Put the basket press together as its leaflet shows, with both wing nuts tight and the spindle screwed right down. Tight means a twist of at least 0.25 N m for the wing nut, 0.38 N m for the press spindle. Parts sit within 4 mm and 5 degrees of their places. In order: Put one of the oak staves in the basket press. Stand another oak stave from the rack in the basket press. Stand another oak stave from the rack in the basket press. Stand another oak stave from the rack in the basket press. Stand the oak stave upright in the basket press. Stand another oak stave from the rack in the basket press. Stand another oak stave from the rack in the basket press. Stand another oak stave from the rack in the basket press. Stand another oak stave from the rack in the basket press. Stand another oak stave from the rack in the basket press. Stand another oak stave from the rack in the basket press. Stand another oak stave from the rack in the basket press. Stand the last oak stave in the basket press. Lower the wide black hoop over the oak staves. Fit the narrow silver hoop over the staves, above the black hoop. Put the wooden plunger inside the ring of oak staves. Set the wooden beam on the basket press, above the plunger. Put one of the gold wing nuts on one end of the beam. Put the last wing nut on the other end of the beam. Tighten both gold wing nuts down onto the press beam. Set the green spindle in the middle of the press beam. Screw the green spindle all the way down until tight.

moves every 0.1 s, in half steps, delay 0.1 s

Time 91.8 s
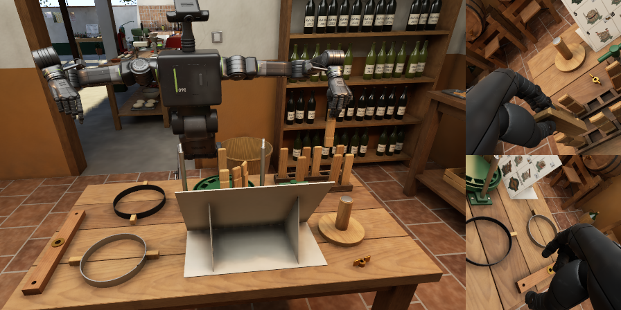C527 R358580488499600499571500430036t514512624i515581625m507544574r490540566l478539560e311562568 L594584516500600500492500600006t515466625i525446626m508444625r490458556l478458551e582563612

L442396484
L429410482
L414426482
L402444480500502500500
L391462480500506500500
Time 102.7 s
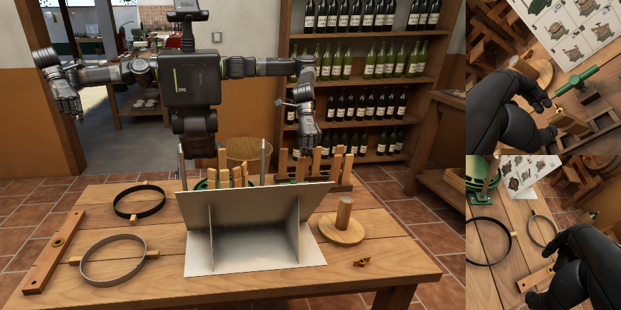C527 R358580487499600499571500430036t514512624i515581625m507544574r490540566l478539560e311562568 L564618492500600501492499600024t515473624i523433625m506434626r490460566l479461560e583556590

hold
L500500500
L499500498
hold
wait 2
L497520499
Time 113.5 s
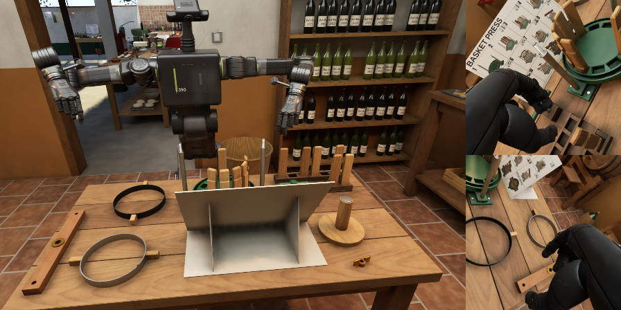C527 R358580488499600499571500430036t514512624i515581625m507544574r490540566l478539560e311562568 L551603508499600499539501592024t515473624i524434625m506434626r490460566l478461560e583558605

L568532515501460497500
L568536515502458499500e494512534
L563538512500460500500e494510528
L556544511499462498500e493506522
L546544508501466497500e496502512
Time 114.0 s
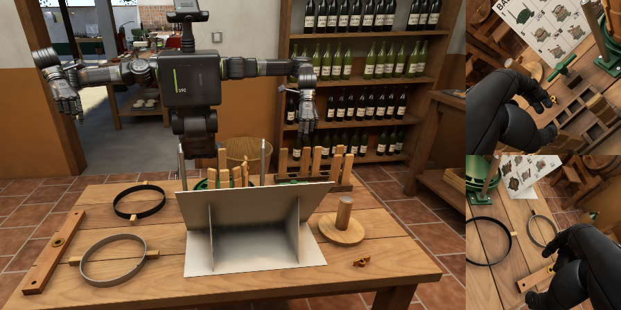C527 R358580488499600499571500430036t514512624i515581625m507544574r490540566l478539560e311562568 L568613512499600499504501600024t515473624i524434625m506434626r490460566l478461560e582560613

L526530505502480499500
L509512501
hold
hold
hold
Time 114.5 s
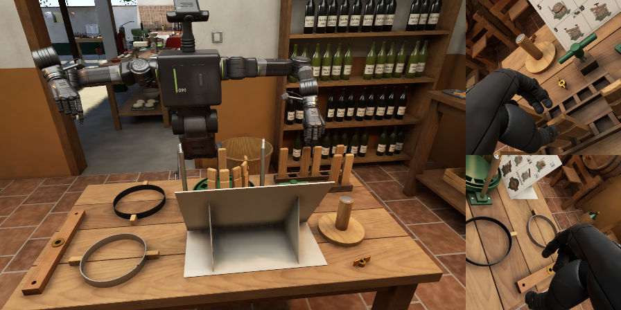C527 R358580488499600499571500430036t514512624i515581625m507544574r490540566l478539560e311562568 L573618513500600500492500600024t515473624i524434625m506434626r490460566l478461560e582560614

hold
L499500496
hold
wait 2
L500520500
L500542500t500498500i500502500m500503499
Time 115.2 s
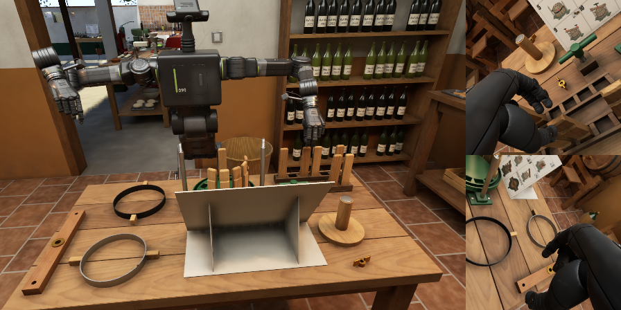C527 R358580488499600499571500430036t514512624i515581625m507544574r490540566l478539560e311562568 L573618512500600500492500600024t515473624i524434625m506434626r490460566l478461560e582560613

L500552500t500496500i500504500m500506499
L500548500t500496500m500505500
L500530500499500498500t500496500i500504500m500504500
L500512500t500496500i500504500m500504500
Lt500496500i500504500m500505500
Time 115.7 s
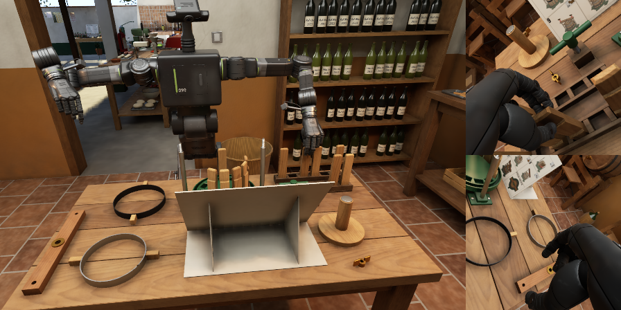C527 R358580488499600499571500430036t514512624i515581625m507544574r490540566l478539560e311562568 L573629513501600500492500600014t515468624i524439625m506440625r490460566l478461560e582560611

Lt500496500i499504500m500505500
Lt500501500i499504500m500499500
Li500505500
Lt501489497i499503499m500505498r500500499l501500499
L499496498t502478493i498506497m499511496r500500497l501500497
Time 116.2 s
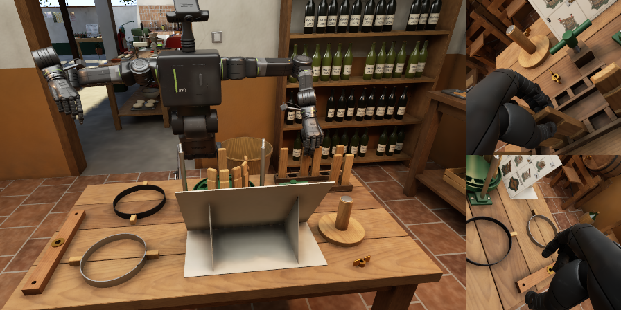C527 R358580488499600499571500430036t514512624i515581625m507544574r490540566l478539560e311562568 L573629513501600500492500600011t515468625i524444626m506442625r490460566l478461560e582560612

L500480500t503472489i498509495m499513494
L500464500i498512495m499513494r500500497l501500497
L499456498r500500497l501500497
L499460498
L499474498t502476490r500500497l500500498
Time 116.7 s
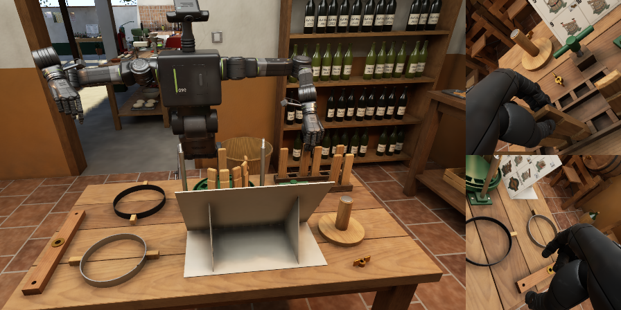C527 R358580488499600499571500430036t514512624i515581625m507544574r490540566l478539560e311562568 L573622513501600500492500600007t515464624i524443625m507443626r490460562l479461555e582560613

Lm498514493l500500498
Lr500499497l500499498
hold
L499494498
L492470490500510500500r500499498l500499499
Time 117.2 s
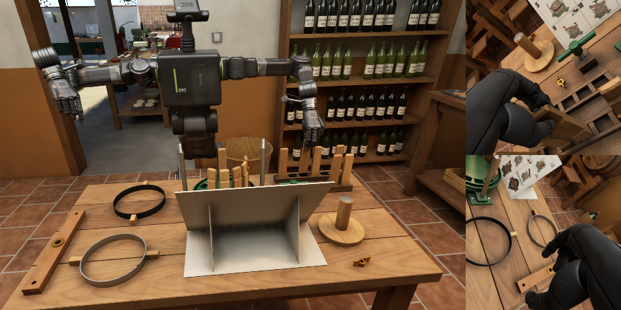C527 R358580488499600499571500430036t514512624i515581625m507544574r490540566l478539560e311562568 L573620513501600500492500600006t515464624i524443625m505444625r490459558l479460552e582560613

L481442479500522500500
L461430459498530501500
L440434444498536501500r500499499l500499499
L421444440500540500500
L411452447500538500500
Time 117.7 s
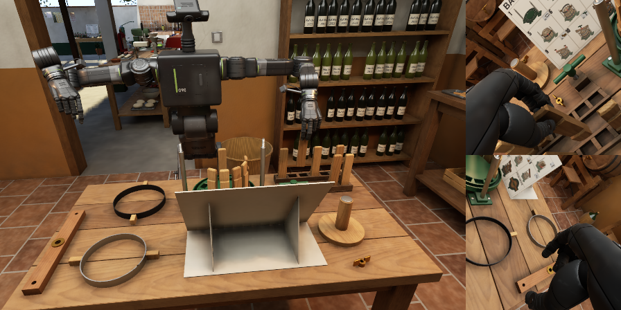C527 R358580488499600499571500430036t514512624i515581625m507544574r490540566l478539560e311562568 L564606504501600499515501599006t515464624i524443625m505444625r490458556l478459551e583558602

L401458459500538500500
Re498500501 L394464470498540501500e496476435
L391472480499540503500
L390478482499538503500
L392496482501538502500
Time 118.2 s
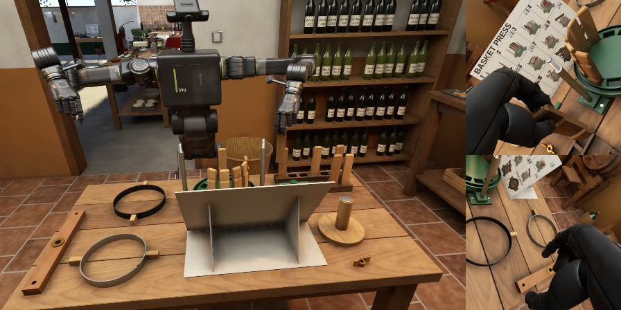C527 R358580487499600499571500430036t514512624i515581625m507544574r490540566l478539560e311562568 L537597495500600498548502588006t515464624i524443625m505444625r490458556l478458551e582553585

L393506479498538501500
L398522475498538501500
L404534475499538503500t501476490r499499500e474496422
L422544476499534503500e474502433
L446548482498526501500e478512448
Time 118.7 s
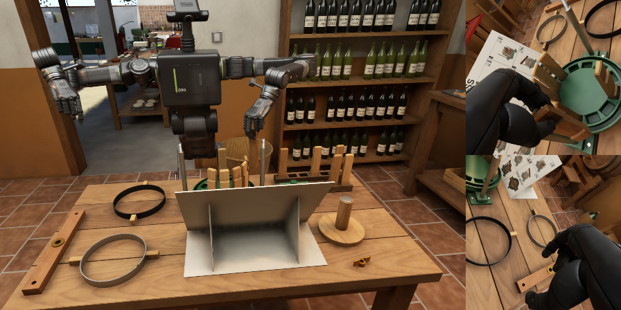C527 R358580487499600499571500430036t514512624i515581625m507544574r490540566l478539560e311562568 L511602489499600498575502566006t515464624i524443625m505444625r490457556l478458551e576551565

L468550489500518500500e484514465
L483546496501510502500
L494528500499504503500
L501512502
hold
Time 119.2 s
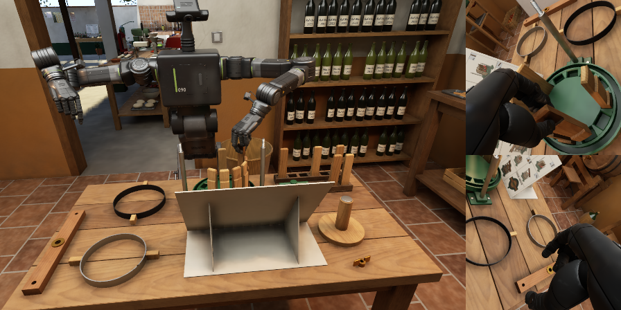C527 R358580487499600499571500430036t514512624i515581625m507544574r490540566l478539560e311562568 L504613487498600498582503557006t515464624i524443625m505444625r490457556l478458551e574554560

hold
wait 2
Lt500476491i497513495
hold
L503498503
hold
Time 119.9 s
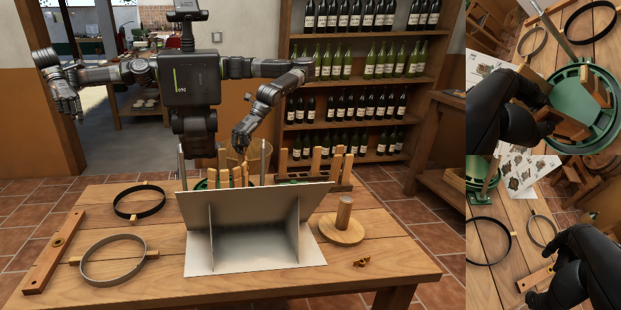C527 R358580487499600499571500430036t514512624i515581625m507544574r490540566l478539560e311562568 L504613487498600498582503557007t514465624i522443625m505444625r490457556l478458551e574554560

hold
hold
L500504504500502500500
L500510506
L501514508500502500500
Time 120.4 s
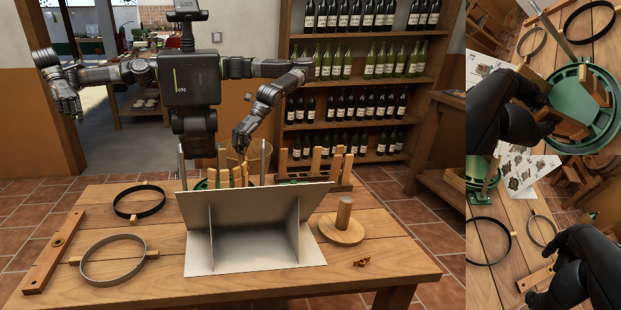C527 R358580487499600499571500430036t514512624i515581625m507544574r490540566l478539560e311562568 L504614487498600498583503556007t514465625i522443625m505444625r490457556l478458551e574555560

L501516508500502500500
L500520506
L500522504
L501524502
L501526502
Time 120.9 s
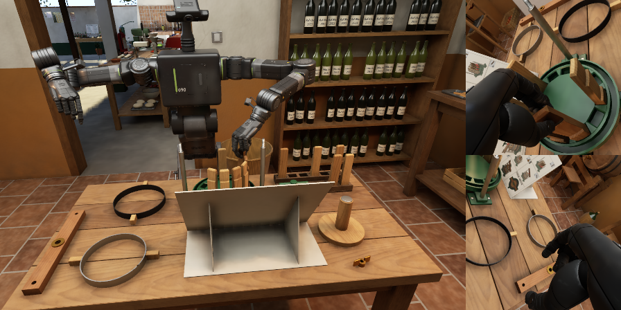C527 R358580487499600499571500430036t514512624i515581625m507544574r490540566l478539560e311562568 L504619488498600498583503556007t514465625i522443625m505444625r490457556l478458551e574557560

L501518502
hold
hold
Lt500482493i499509496m501511494
Lt500494498i500503499m500504498
Lt500501500i500499500m499500500
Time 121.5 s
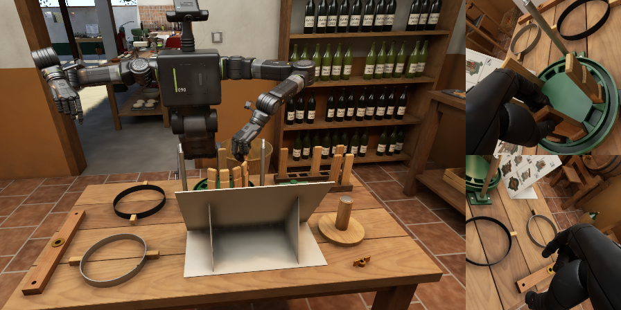C527 R358580487499600499571500430036t514512624i515581625m507544574r490540566l478539560e311562568 L504622488498600498583503556007t514466625i523443625m506444625r490457556l478458551e574558560

L501494502m499499500
L500468506500496500500t500501500i500499500m500499500
L506440515500492500500t500501500i500498500m500498500
L528428534500480500500t500504500i500495500m499494500
L557438553499468498500t501506500i500493500m500492500r500500503l500501501
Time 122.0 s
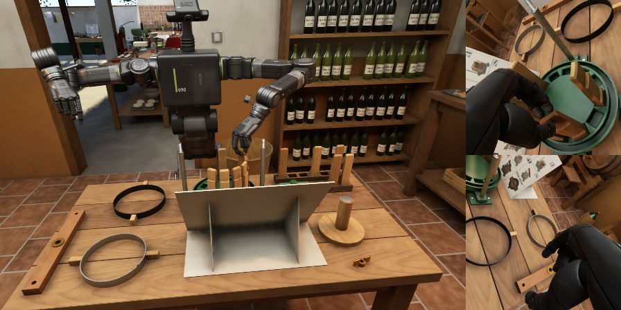C527 R357580487499600499571500430036t514512624i515581625m507544574r490540566l478539560e311562568 L506612492498600498579503561014t514469625i523440625m505440626r490457556l478458551e577555565

L583456560501462497500t501505500i501495500m501494500r500500504l501502505
L599472556502460499500t501502500i501497500r501504505l500502504
L604486548502460499500m501499500r500502505l501501506
L607490538502460499500r500500503
L608494531502462499500r500499503l501500504
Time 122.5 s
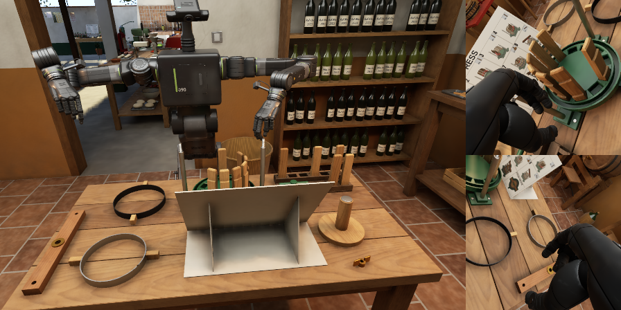C527 R358580488499600499571500430036t514512624i515581625m507544574r490540566l478539560e311562568 L530605505500600498553502585024t515473625i524434625m506434626r490459563l479461558e583556593

L613500525502462499500r500500502l500500502
L614506523502462499500
L611508521502460499500r500501501e495516560
Re501500497 L612516519502460499500e492516550
L611524515502460499500e492514540
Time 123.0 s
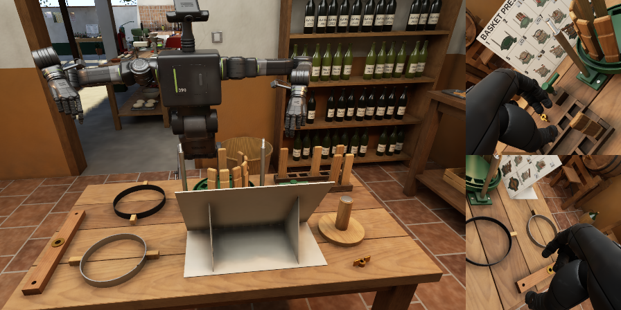C527 R358580488499600499571500430036t514512624i515581625m507544574r490540566l478539560e311562568 L559607511500600499520501598024t515473625i524434625m506434626r490460566l478461559e583560611

L608528512501460497500e493506531
L599536513502464499500e495504521
L585538508502472499500e495504510
L566540505502482499500
L537524501499492498500
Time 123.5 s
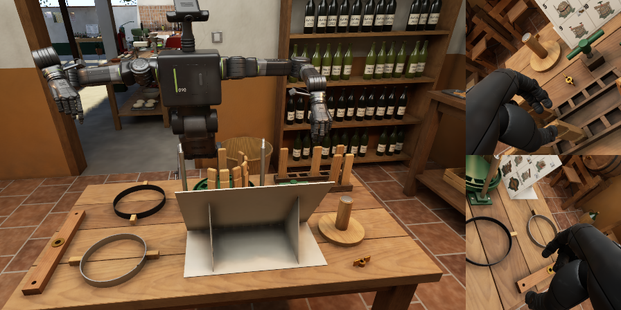C527 R358580488499600499571500430036t514512624i515581625m507544574r490540566l478539560e311561568 L583616514500600501493499600024t515473625i524434625m506434626r490460566l478461559e582561616

L513510499
hold
hold
L499498498
hold
hold
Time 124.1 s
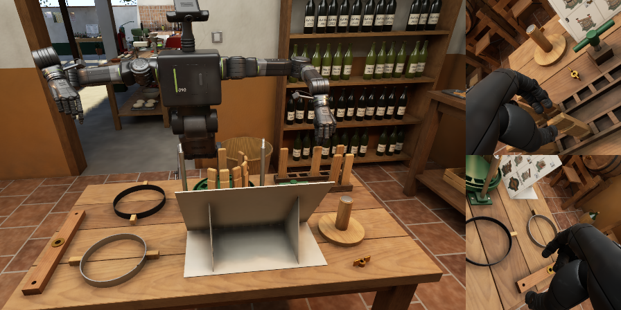C527 R358580488499600499571500430036t514512624i515581625m507544574r490540566l478539560e311561568 L585617514501600500492500600024t515473625i524434625m506434626r490460566l478461559e582561616

L499498496
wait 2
L499500498
hold
L499508498
L501524497
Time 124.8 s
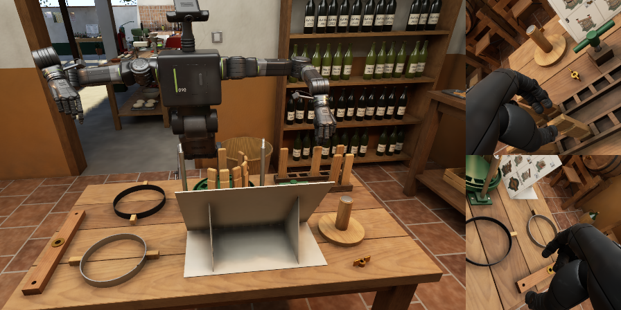C527 R358580488499600499571500430036t514512624i515581625m507544574r490540566l478539560e311561568 L585617514501600500492500600024t515473625i524434625m506434626r490460566l478461559e582561615

L501536497
L501542497
L502538499t500493500i500505500m501506500
L502534499
L500526500t500494500i500505500m500506500
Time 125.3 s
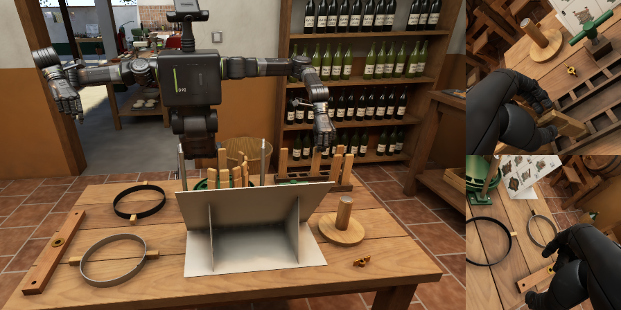C527 R358580488499600499571500430036t514512624i515581625m507544574r490540566l478539560e311561568 L585627514501600500492500600018t515470625i524437625m506437626r490460566l478461559e582560613

L499516498t500494500i500505500m500506500
Lt500494500i500505500m500506500
Lt500499499i500505500m500501499
Lt501492497i499502499m499504498
L500500500t502482493i499506497m499508496r500499498l501500498
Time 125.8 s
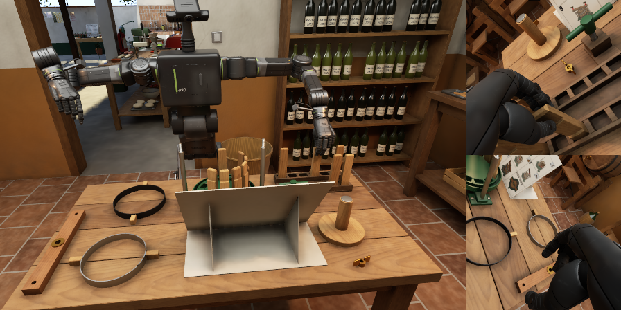C527 R358580488499600499571500430036t514512624i515581625m507544574r490540566l478539560e311561568 L585630514501600500492500600010t515466625i524442626m507442626r490460566l478461559e582560612

Lt503473489i498510495m499512494r500500497
Lt503473489i498512495m499513494r500500497l501500497
L499488498r500500497
L499470498r500500497l500500498
L499456498r500500497l500500498
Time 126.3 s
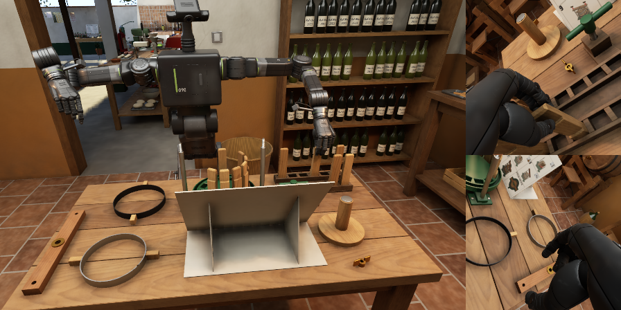C527 R358580488499600499571500430036t514512624i515581625m507544574r490540566l478539560e311561568 L585629514501600500492500600007t515464624i524442625m505443626r490460562l479461556e582560613

L500454500r500500497l500500498
L498466501
Lr500499497l500499498
L499494498
hold
